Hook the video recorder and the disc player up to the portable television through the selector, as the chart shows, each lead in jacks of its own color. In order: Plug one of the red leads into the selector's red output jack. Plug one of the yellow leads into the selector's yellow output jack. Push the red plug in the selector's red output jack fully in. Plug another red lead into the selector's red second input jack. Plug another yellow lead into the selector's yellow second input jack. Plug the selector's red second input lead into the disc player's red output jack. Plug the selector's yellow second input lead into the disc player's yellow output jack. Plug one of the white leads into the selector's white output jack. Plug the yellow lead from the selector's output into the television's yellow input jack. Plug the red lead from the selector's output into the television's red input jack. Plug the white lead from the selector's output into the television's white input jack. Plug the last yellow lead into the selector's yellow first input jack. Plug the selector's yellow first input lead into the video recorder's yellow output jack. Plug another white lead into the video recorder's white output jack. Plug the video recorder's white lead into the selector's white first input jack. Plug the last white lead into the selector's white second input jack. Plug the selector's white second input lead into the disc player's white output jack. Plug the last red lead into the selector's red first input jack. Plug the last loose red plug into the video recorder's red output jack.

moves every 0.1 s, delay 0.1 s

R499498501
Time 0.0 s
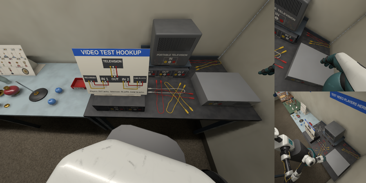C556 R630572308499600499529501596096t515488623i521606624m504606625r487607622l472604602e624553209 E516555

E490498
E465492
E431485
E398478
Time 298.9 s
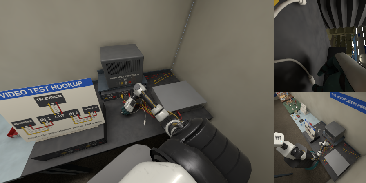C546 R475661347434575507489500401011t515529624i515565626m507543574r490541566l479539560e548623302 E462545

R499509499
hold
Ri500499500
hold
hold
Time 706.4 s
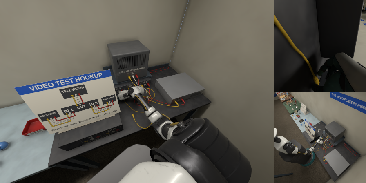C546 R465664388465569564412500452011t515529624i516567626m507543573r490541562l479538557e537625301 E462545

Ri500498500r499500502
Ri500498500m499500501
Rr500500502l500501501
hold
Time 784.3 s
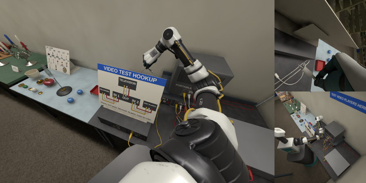C546 R519587390487589544418516445000t515541626i516555626m507544563r490543556l478542551e580573325 E462545

R499482500503501502500
R499478500504501502500
R499474500504501503500
R499473500504501503500
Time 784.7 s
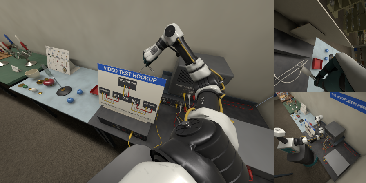C546 R518581390486587548417516446000t515541626i516555626m507544563r490543556l478542551e581571325 E462545

R499472499505501503500
R498472499505501503500
R499472498505501504500
R499471498504501504500
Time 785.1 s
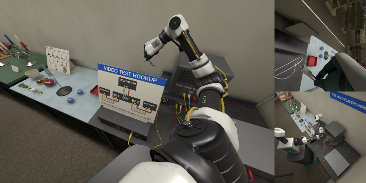C546 R518571391483583553416516448000t515541626i516555626m507544563r490543556l478542551e581568325 E462545

R500472498505502504500
R499473499505501505500
R499472499505501505500
R499471499504501505500
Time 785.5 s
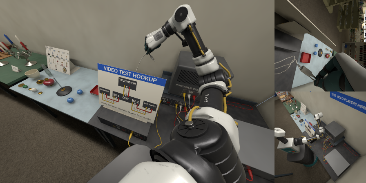C546 R518560391479578559414514451000t515541626i516555626m507544563r490543556l478542551e582564325 E462545

R498471499504502505500
R499471498505502505500
R499474497505501505500
R500478497504500504500
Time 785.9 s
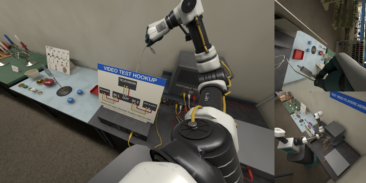C546 R517549391475573564412510454000t515541626i516555626m507544563r490543556l478542551e581562326 E462545

R500483498503500503500
R500488499502501502500
hold
R499496499
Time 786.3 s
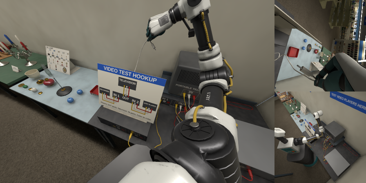C546 R518542391472569567411508455000t515541626i516555626m507544563r490543556l478542551e582561326 E462545

hold
hold
hold
hold
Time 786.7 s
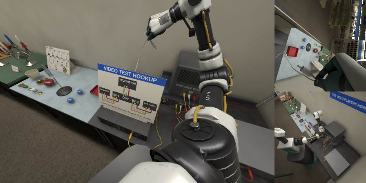C546 R518542391472569567411508455000t515541626i516555626m507544563r490543556l478542551e581561326 E462545

hold
hold
hold
hold
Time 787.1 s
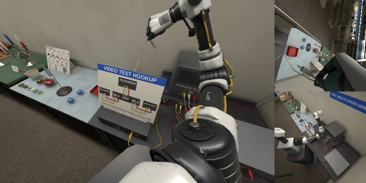C546 R518542391472569567411508455000t515541626i516555626m507544563r490543556l478542551e581561326 E462545

hold
R499494498501500501500
R499488498502500503500
R499481498503500504500
R500476498504501505500
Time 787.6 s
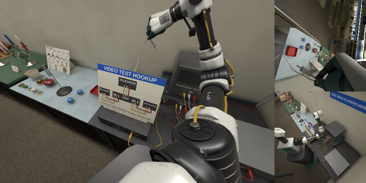C546 R518540390471568568411507455000t515541626i516555626m507544563r490543556l478542551e582560326 E462545

R500473498504501506500
R501472497505501507500
R501471496505501507500
R501470495505501507500
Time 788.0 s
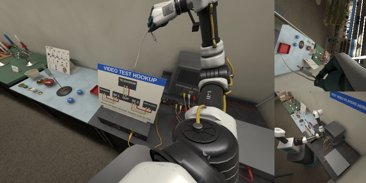C546 R518530390467561572410502456000t515541626i516555626m507544563r490543556l478542551e581559327 E462545

R500470495505501507500
R501471495505500507500
R502471495505500507500
R503471494504501508500
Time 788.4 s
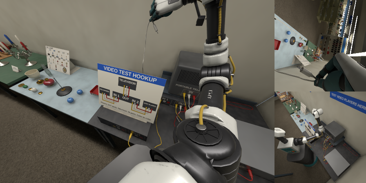C546 R519519389462553576410497457000t515541626i516555626m507544563r490543556l478542551e580557327 E462545

R503471493504501508500
R503472493504500507500
R503474493504500506500
R502478495504500506500
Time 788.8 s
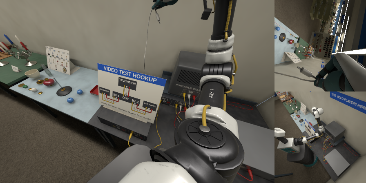C546 R520508387458544579410490457000t515541626i516555626m507544563r490543556l478542551e580555328 E462545

R502483496503500505500
R502488497502500503500
R501492498
hold
